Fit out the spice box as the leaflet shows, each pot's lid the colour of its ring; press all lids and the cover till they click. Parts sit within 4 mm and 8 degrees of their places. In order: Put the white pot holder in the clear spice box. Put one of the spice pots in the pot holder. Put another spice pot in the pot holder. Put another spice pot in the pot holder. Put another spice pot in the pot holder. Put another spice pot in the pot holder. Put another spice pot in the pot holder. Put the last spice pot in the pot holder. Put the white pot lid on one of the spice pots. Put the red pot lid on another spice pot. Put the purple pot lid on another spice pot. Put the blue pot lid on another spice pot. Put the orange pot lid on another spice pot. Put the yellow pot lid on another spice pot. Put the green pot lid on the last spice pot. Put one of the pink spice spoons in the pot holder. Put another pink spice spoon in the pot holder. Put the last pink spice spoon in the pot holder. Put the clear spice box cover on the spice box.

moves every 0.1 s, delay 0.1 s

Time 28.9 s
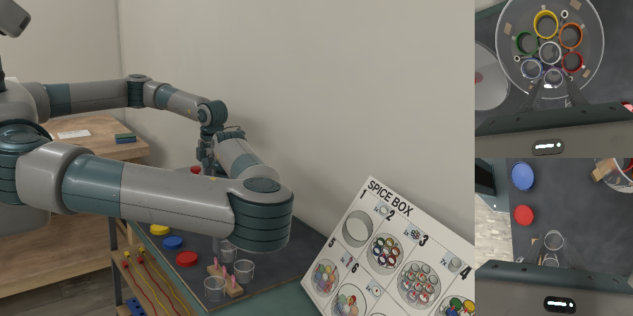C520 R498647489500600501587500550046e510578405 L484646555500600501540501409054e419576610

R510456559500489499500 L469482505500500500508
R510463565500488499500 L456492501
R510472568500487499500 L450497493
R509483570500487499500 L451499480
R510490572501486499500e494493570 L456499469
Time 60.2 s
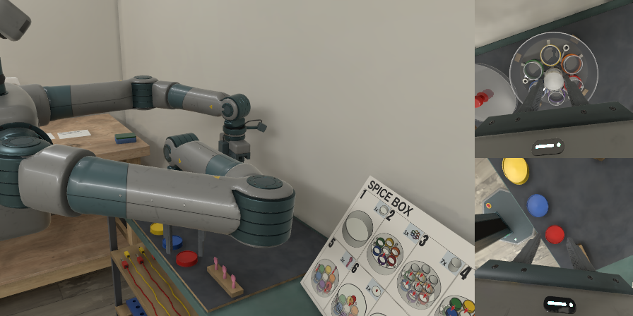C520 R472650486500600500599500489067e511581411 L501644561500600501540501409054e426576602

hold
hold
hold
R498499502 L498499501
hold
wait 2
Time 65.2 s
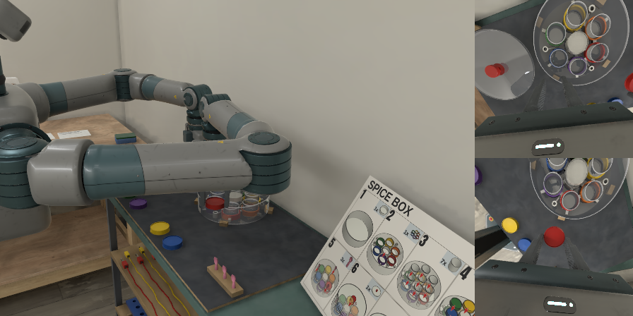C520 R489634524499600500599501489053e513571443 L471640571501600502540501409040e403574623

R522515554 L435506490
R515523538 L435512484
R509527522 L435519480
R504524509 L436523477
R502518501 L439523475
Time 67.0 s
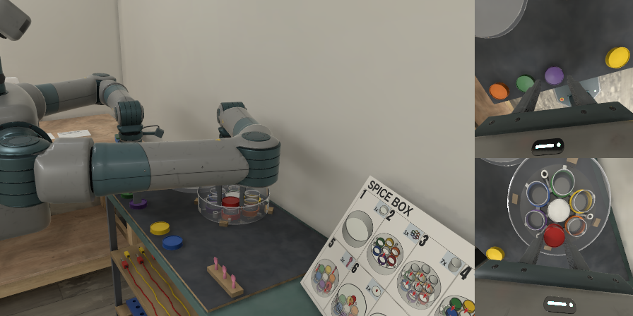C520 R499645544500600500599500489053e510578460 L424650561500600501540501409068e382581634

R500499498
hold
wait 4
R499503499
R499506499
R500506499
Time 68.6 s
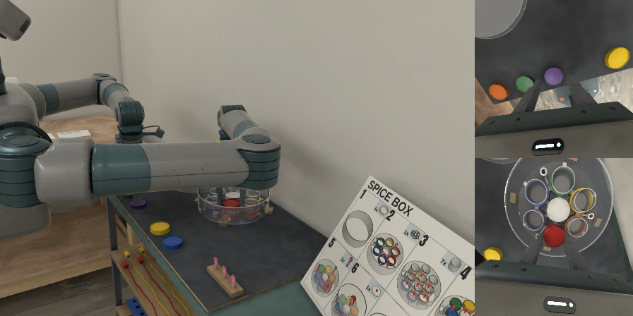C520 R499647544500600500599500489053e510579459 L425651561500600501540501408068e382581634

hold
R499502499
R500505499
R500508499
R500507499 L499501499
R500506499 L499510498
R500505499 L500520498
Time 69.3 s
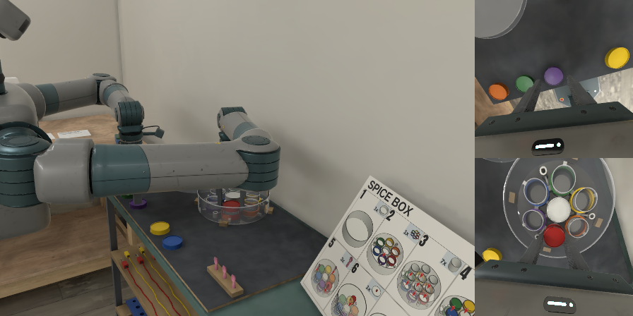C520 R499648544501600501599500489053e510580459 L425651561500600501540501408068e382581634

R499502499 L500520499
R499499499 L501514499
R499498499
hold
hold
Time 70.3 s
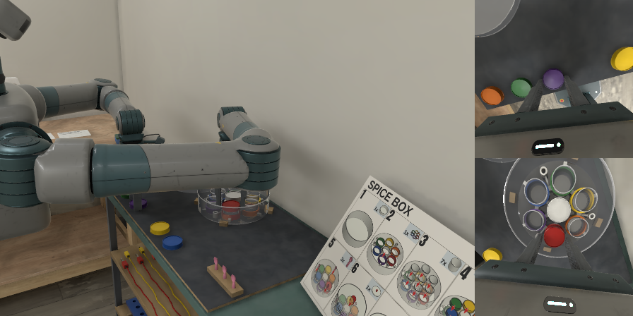C520 R499648544500600500599500489059e510580460 L425657560500600501540501409055e382586634

R500488499 L501487500
R501477498500499500500 L504475503
R501469497500498500500 L516461509
R500468492500495500500 L530452516
R497476477500491500500 L544449521
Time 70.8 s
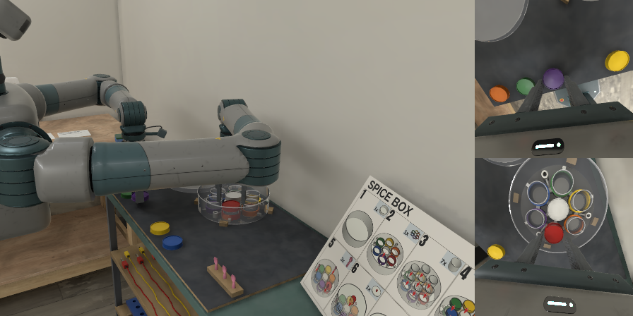C520 R499642543500600500600500491059e510577459 L427649562500600501540501409055e382582634

R492487460500485500500e508490467 L554451522e518468493
R483495447500482500500e510497455 L559461517
R475499441500480500508e509498452 L562473511
R466501442500479501500 L565486503
R459503446499479501500 L568495496
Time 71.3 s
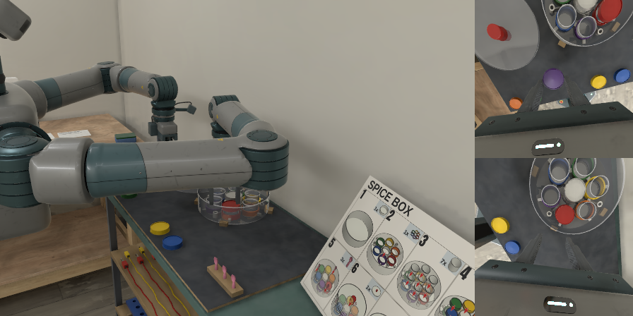C520 R493637527501600501599499512068e513573446 L450633569499600500540501409055e390570631

R451505452499479501500 L569501487
R446509458499479501500 L567505479
R442519465499480501500 L562515472
R443529473499481501500 L554525468
R448533481499482501500 L538531473
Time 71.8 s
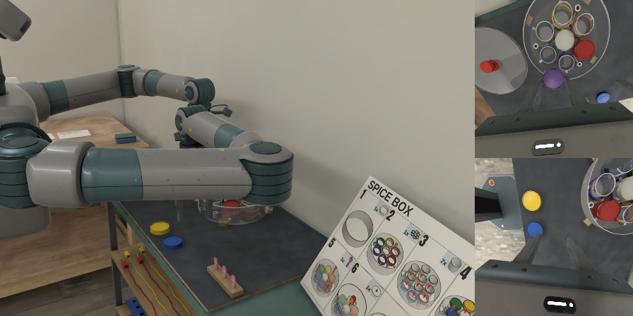C520 R473641510501600501592499540067e513575436 L476635561499600500540501409055e410570618

R458530487499483501500 L522532481
R472520493500488500500 L510524490
R485510497500493500500 L503516495
L500508498
hold
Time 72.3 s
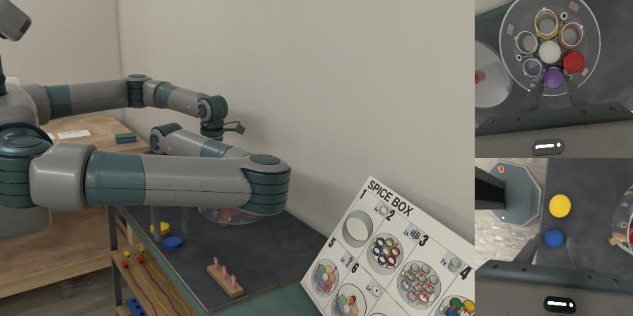C520 R460651507500600501583499556067e513583441 L484645555500600501540501409055e419577609

hold
L499500500
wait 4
R498499501
L498499500
hold
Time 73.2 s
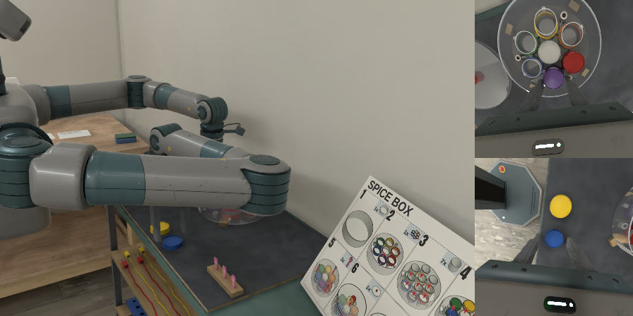C520 R460651507500600501583500556067e513583441 L484645555500600501540501409055e419577609

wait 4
R499500500
hold
hold
L499504500
L499508499
L499508499
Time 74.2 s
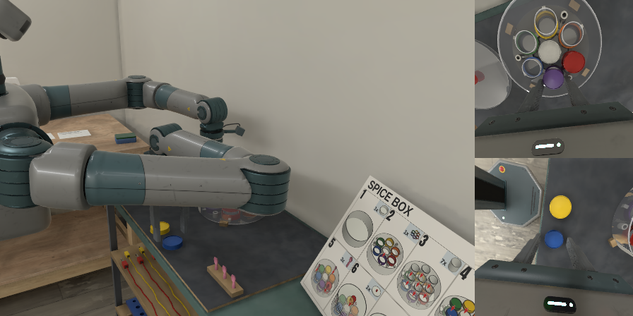C520 R460651507500600501583500556067e513583442 L484646555500600501540501409055e419577610

L499505499
hold
hold
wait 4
L500501499
L500503498
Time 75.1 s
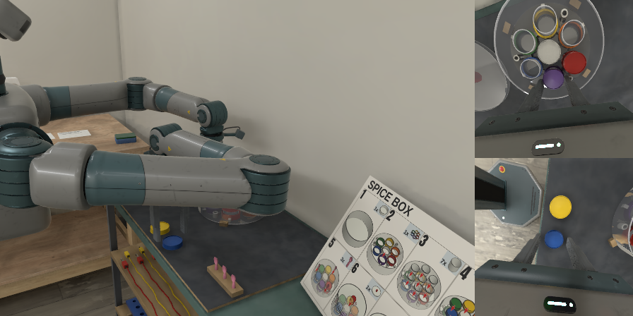C520 R460651507500600501583500556067e513583442 L484648555500600501540501409055e419579609

L499507498
R499500500e500498500 L499508499
R499508501e500502500 L498507499
R499516502e499509501 L498505499
R500516502 L498502500
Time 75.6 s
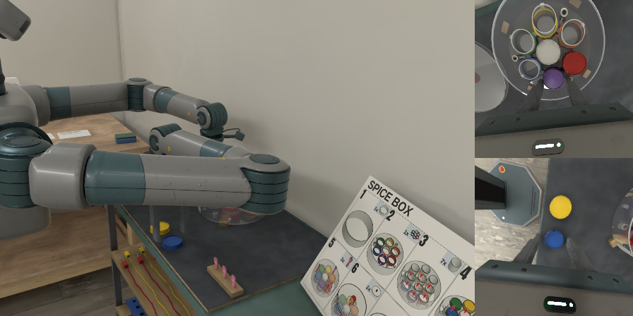C520 R460652507500600501583500556067e513583442 L484649554500600501540501409055e419580609

R500511502 L499500500
R500504501 L499499500
hold
hold
R499499500500500500474 L499499500500500500514
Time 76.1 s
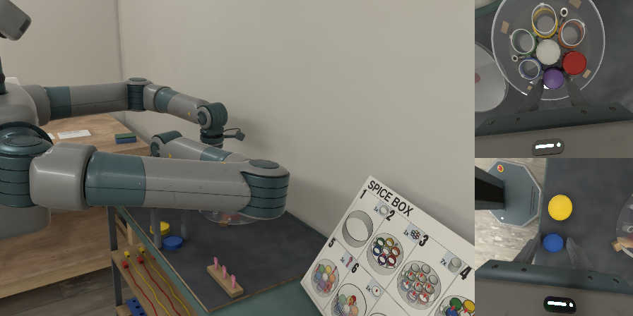C520 R460656508500600500583500556067e513586442 L484649554500600501540501409055e419579609

L499499500500500500505
hold
hold
L499497499
R499497500 L498488499
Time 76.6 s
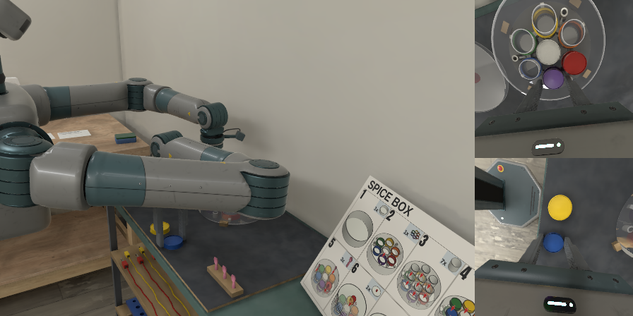C520 R460656508500600500583500556054e513586442 L484649554500600501540501409060e419579609

R499495501 L498477500
R499492503 L497469501500498500500
R500490505500499500500 L494468502500495500500
R502487510500498500500 L483476507500490500500
R505484517500497500500 L469486513500484500500
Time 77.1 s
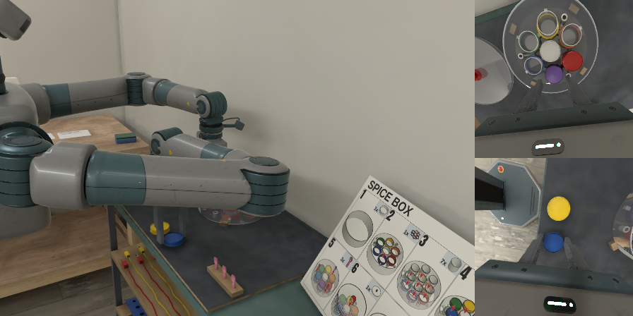C520 R461654509500600501582500557054e513584443 L484640555500600501543501410060e419575610

R507482522500497500500 L454495521500480500500
R509481526500496500500 L444498526500478500500e455496534
R513475535500495499500 L438498529500478500500e449497535
R517469545500493499500 L435498530500477501500
R521467556500492499500 L435499529500477501500
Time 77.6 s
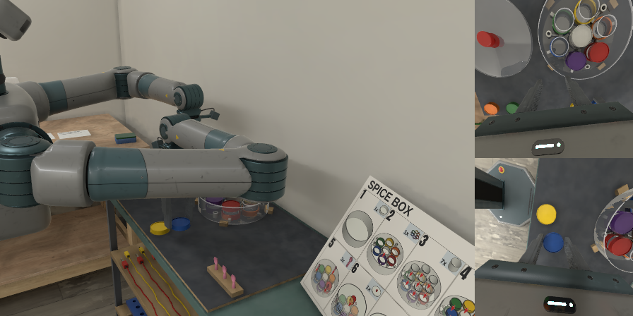C520 R465646519500600500579500561054e512580448 L465638564501600501566501425060e405572621

R523471562500491500500 L435500529500477501508
R522482565501490500500 L436500528500477501500
R521491565501490499500 L436499528500477501500
R522497566501490499500 L435499528500477501500
R523498567501490499500 L434499529500478501500e428501518
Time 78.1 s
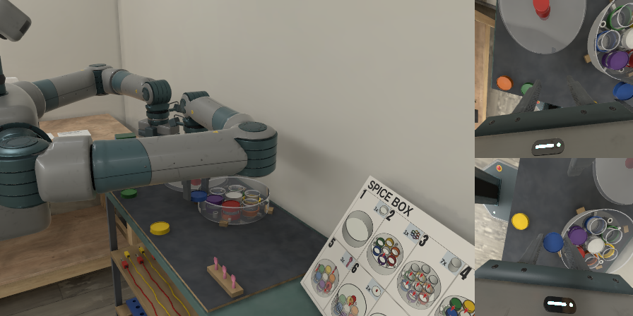C520 R475638544499600499571501571054e509574464 L440638577500600501587501450068e381573634

R524500566501490499500 L434503529499478501500e423500514
R524502562502490499500e476499547 L435508529499478501500
R521509551502491499500 L439520528500479501500
R517513538 L446529526500480501500
R511516522502496499500 L454532521500481501500
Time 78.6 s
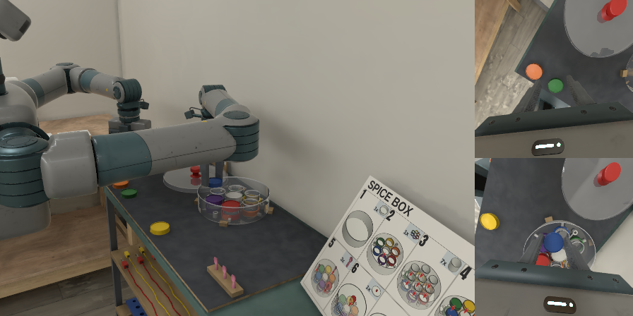C520 R485639568499600499560501580054e501573484 L415642591500600500598500478068e350573641

R506516510 L464528516500482500500
R502512502 L477518509501487500500
R500508499 L487510503501492500500
R499505498
R500503498
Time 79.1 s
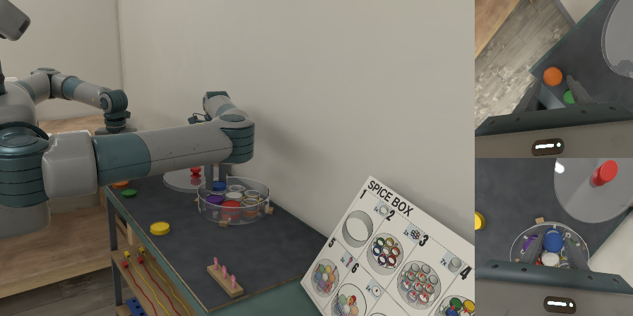C520 R487644572500600501558500581054e499576488 L404651597499600501600501498068e332579641

hold
R500500499
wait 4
R500499498 L501498498
R500498497
hold
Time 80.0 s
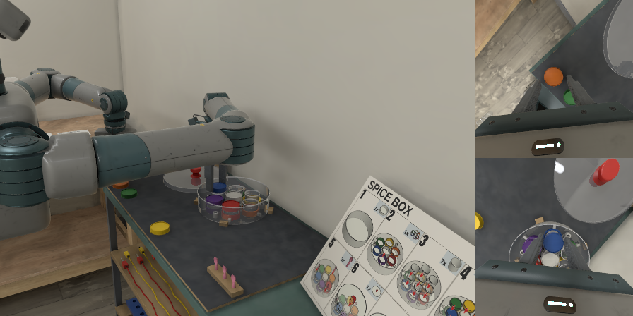C520 R487645573500600501559500581054e499577488 L404651597499600501600501498068e332579641

hold
hold
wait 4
R498504499
R497508500
R497508500
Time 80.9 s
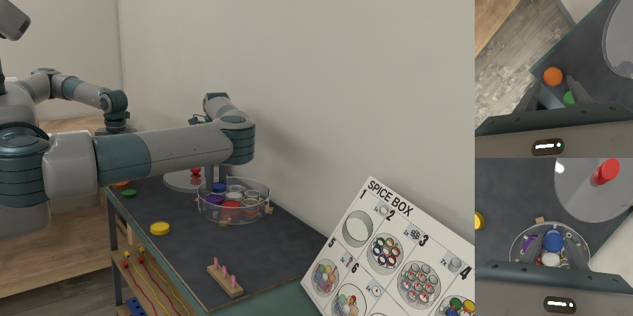C520 R487645572500600501559500581054e499577487 L404651597499600501600501498068e332579641

R498505500
hold
hold
hold
hold
hold
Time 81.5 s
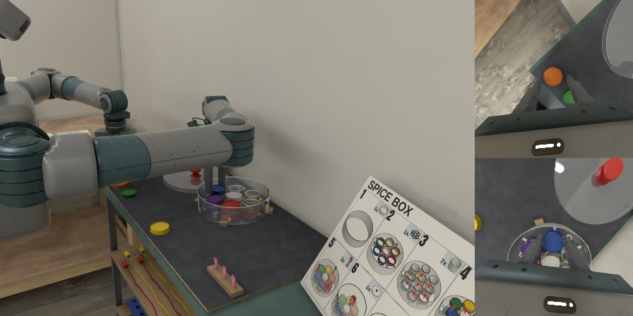C520 R486647573500600501559500581054e498578488 L404651597499600501600501498068e332579641

hold
R500501498
R501503497
R501506497
R501508498 L500501498
L500509498500495500500
L500517498500491500500
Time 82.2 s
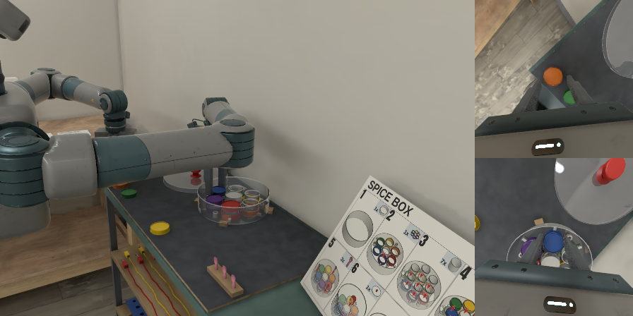C520 R487649572500600501558499581054e499579487 L404651596499600501600501498068e332579641

R500502498 L500518498
R500499498 L500512499500495500500
hold
hold
hold
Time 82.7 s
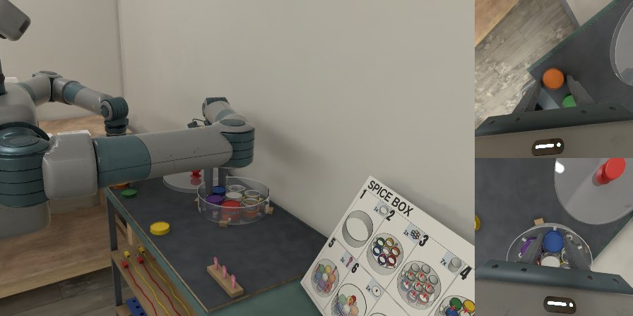C520 R487648572500600501558500581054e498579488 L404657596499600500600501507068e333581641

R500499498500500500514 L500498498500500500474
R500499498499500500506
hold
L500499499
R499497499 L500498499
R499488498 L501493499
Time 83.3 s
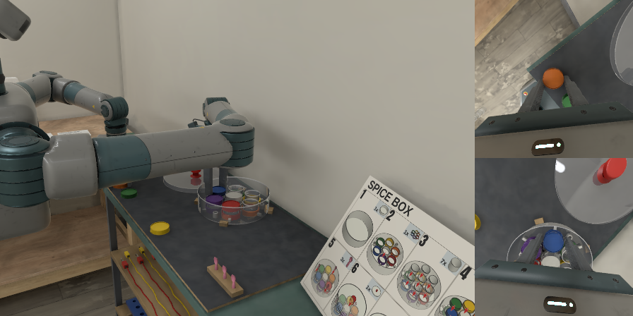C520 R487649572500600500558500581060e498579488 L404657596499600500600501507053e333581641

R499477496 L502487499
R500469489501499500500 L504483498500499500500
R500468478501497500500 L506479497500498500500
R497476461500494500500 L517470492500496500500
R493486446500492500500 L530461486500493500500
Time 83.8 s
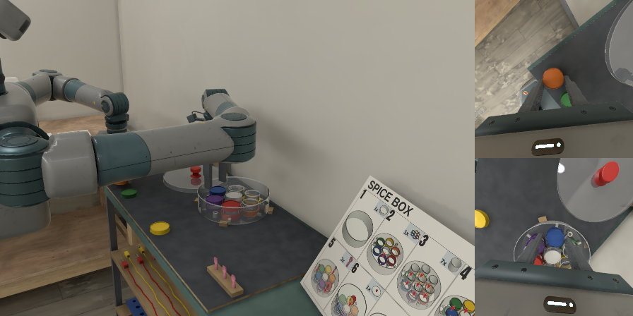C520 R487641570500600501558500582060e500574485 L405652596499600500600501508053e334580641

R487493437500490500500 L546463481501490500500
R482496434500489500508 L557471478501488500500e573485499
R473497436499489501500 L564483475500486500500e580489494
R465499440499489501500 L568491475500485500500e579493491
R457503444499489501500 L569495474500485499500e579496485
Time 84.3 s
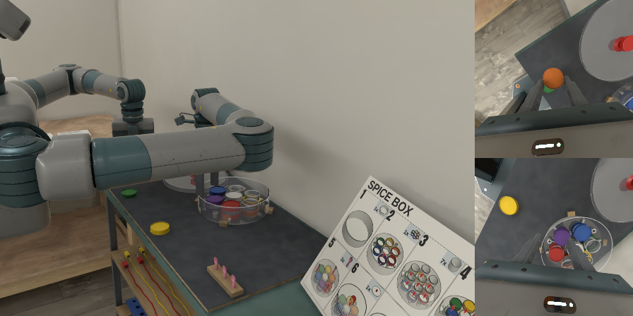C520 R480637547500600501546498589068e508573467 L423640589499600500598501521053e356574641

R452510448499489501500 L570496474500485499500e575496482
R448522455499489501500 L570498473500485499500e573500478
R448531463499490501500 L570499473500485499500e571500474
R454533472499492500500 L569500472501485499500
R461530478499494501500 L567501471501484498500
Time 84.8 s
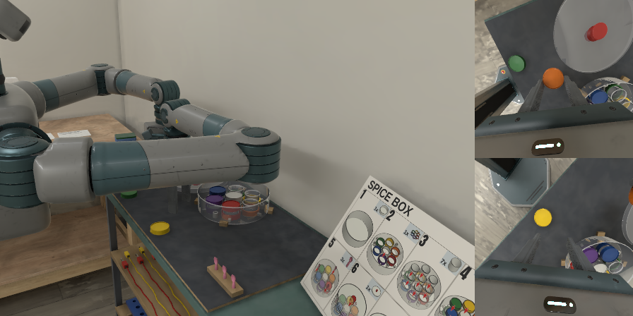C520 R462642529500600501533499595068e510576460 L450639578498600500591502541053e386573633

R475520486 L567501473501484498500
R487511492 L568501474500485498500
R496504497500499500500 L569500475500485499500
L569500474500485499500
L569499474501485499500
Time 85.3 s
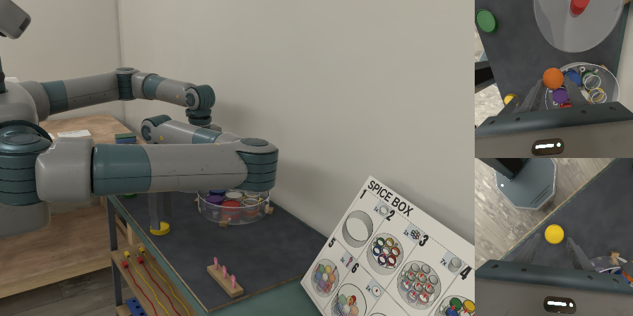C520 R452651524500600500528500596068e509582462 L477639566498600499580502560053e410573618

L568499474501485498500
L569499473501485498500
L568499474501485498500
L558501479501487498500
L544505486501490498500
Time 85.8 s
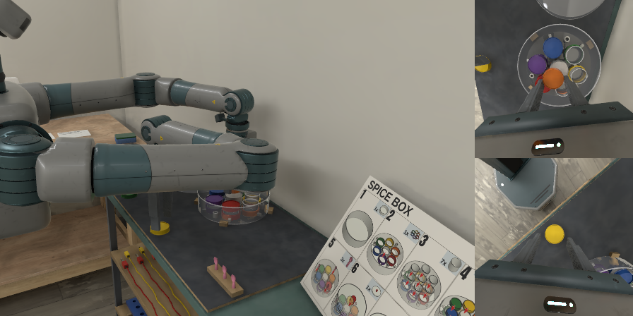C520 R452651524500600500527500596068e509582462 L505639554498600499566502575053e431573595

L525511494
L511516498
L502516501
L499512501
L498506501
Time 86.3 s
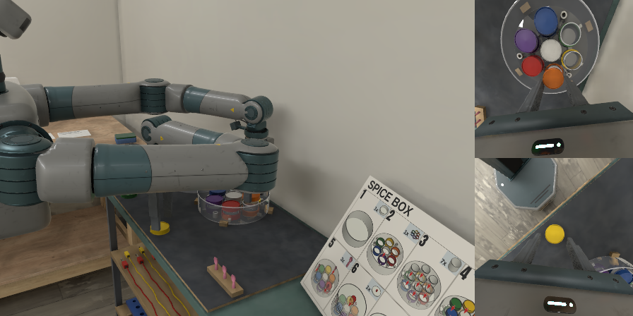C520 R452651524500600500527500596068e509582462 L516644550499600500559501581053e438575584

hold
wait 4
R498499500 L498499500
R498499501 L497499501
hold
hold
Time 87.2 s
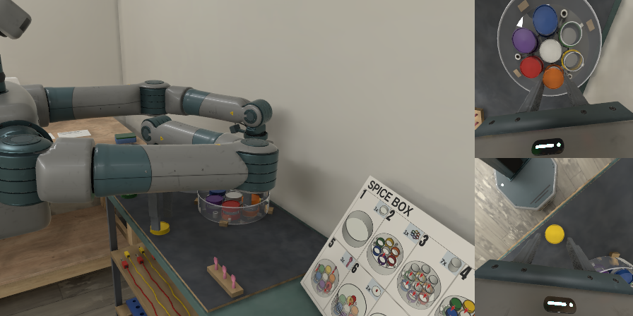C520 R452651524500600500527500596068e509582463 L516645550499600500559501581053e437576585

hold
hold
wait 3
L500503501
L502507501
L502508501
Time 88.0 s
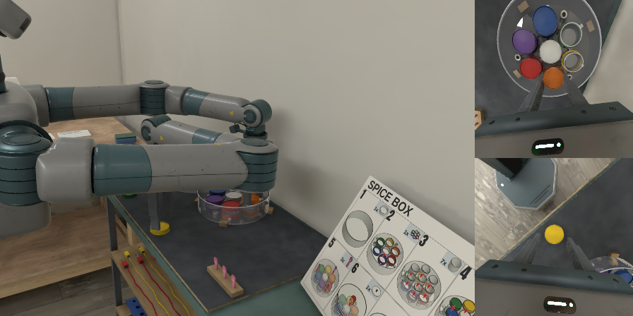C520 R452651524500600500527500596068e509582463 L516646551499600500559501581053e437576585

hold
hold
hold
hold
hold
hold
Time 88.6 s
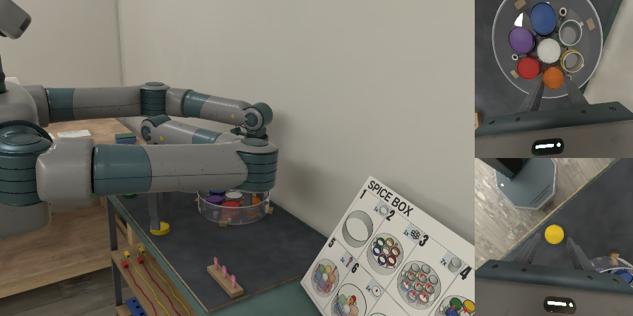C520 R452651524500600500527500596068e509582463 L517648551499600500559501581053e438578584

hold
L497501500
L496503500
L496506500
R499501500 L498508499
R500509500 L498507499
R501516500
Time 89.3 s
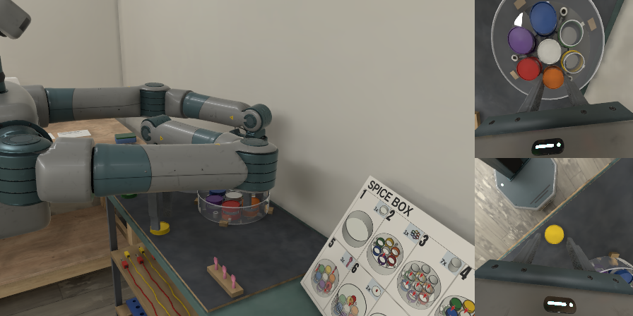C520 R451651524500600501527500596068e509582463 L516649551500600500559500581053e437578585

R501517500 L498503500
R501512500 L498499500
hold
hold
hold
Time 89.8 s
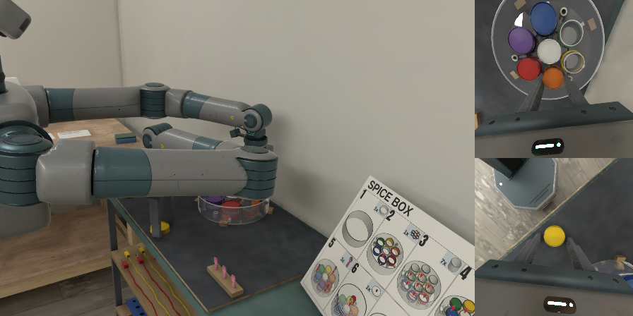C520 R452656524500600500527500596068e509586462 L516649551499600500559501581053e437578585

R499499500500500500474 L498499500500500500514
L499499500500500500507
hold
hold
hold
R500497500 L498495500
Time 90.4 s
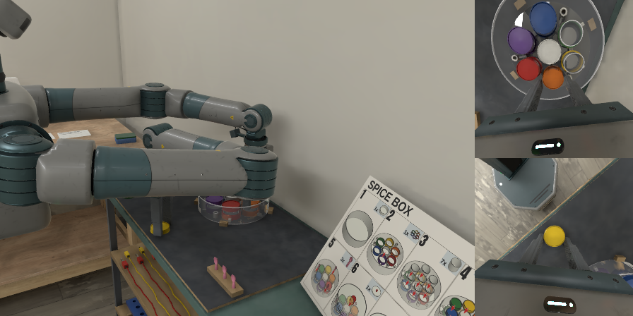C520 R452656524500600500527500596054e509586462 L516649551499600500559501581060e437578585

R502495501 L498491500
R503493501500499500500 L498484500
R504491500 L497478500
R510487501500497500500 L492474506500504500500
R518483502500496500500 L485474515500508500500
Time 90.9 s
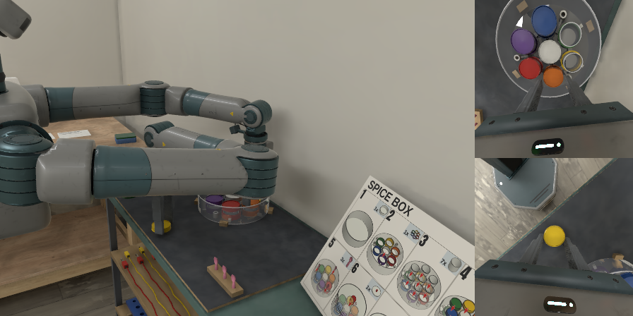C520 R453654524500600500527500596054e509584461 L516645551499600500559501581060e437576585

R524481503500494500500 L473479529500513500500
R527481504500494500500 L460485540500515500500
R528482506500493499500 L449490548500516500500
R528483508500493499500 L443494550499517501500
R528483509500493499500 L441497547499518501500
